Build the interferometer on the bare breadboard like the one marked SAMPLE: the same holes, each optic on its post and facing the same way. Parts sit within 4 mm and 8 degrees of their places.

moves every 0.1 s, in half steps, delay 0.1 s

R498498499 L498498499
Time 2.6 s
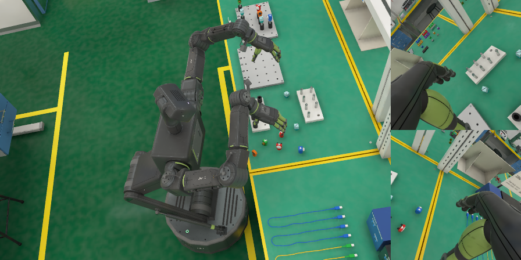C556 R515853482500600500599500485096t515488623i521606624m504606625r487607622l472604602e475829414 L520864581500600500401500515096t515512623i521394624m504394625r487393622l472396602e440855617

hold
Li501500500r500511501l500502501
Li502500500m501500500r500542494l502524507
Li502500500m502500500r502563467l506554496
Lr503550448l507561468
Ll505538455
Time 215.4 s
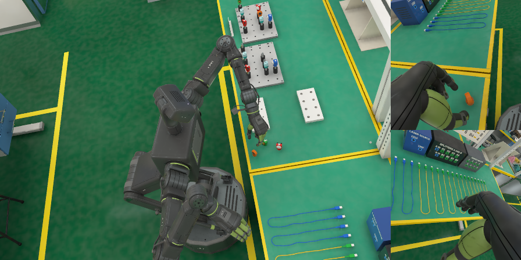C556 R472853376500600500588500452096t515488623i521606624m504606625r487607622l472604602e408857353 L496915494471593477437499577026t515481624i515425625m507457574r490460566l478461560e480853596

L504526488
hold
hold
hold
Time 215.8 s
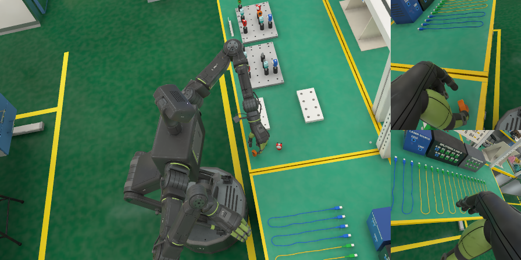C556 R472853376500600500588500452096t515488623i521606624m504606625r487607622l472604602e408857353 L496920491471593477437499578026t515481624i515425625m507457574r490460566l478461560e482854594

hold
L500500500
L500502500
L502510501
L503520502
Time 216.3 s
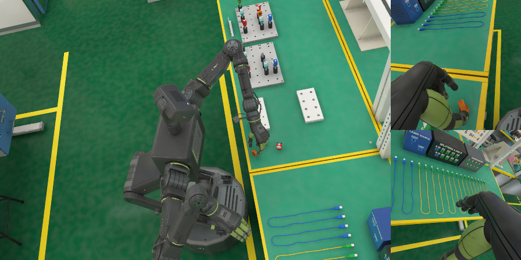C556 R472853376500600500588500452096t515488623i521606624m504606625r487607622l472604602e408857353 L496920491471593477437500578026t515481624i515425625m507457574r490460566l478461560e483855594

L502528501e508508496
L499528502e508508493
L499524502
L499520502
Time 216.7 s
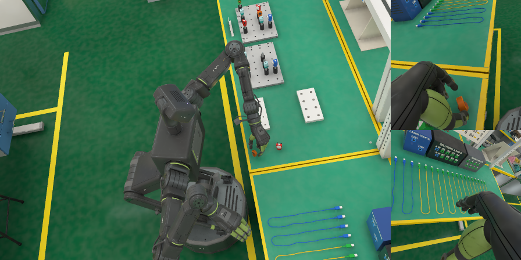C556 R472853376500600500588500452096t515488623i521606624m504606625r487607622l472604602e408858353 L496926491471593477437500578026t515481624i515425625m507457574r490460566l478461560e484857593

hold
hold
hold
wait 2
L500500503
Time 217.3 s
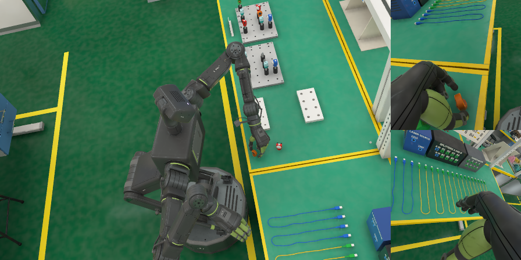C556 R472853376500600500588500452096t515488623i521606624m504606625r487607622l472604602e408857353 L496928491471593477437500578026t515481624i515425625m507457574r490460566l478461560e485858593

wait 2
L499498502
hold
L499498502
L498498503500498500500
L496498502500496500500
hold
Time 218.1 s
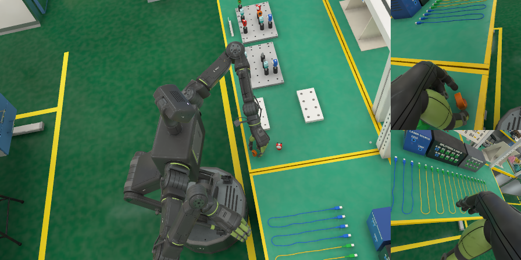C556 R472853376500600500588500452096t515488623i521606624m504606625r487607622l472604602e408857353 L496928492471593476436500577026t515481624i515425625m507457574r490460566l478461560e484858593

hold
hold
Lt500489500i500511500
hold
Lt500489500i500510500
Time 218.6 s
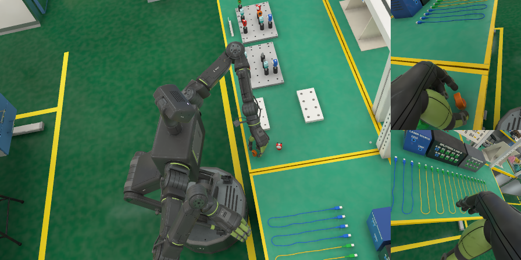C556 R472853376500600500588500452096t515488623i521606624m504606625r487607622l472604602e408857353 L496928492471593476435500576018t515476624i515430625m507457574r490460566l478461560e484858593

Lt501497499i501503499
Lt501492498i502508498m500500498r500500497l501499498
Lt501488496i502513496m500500497
Lm500500497r500500497l501500497
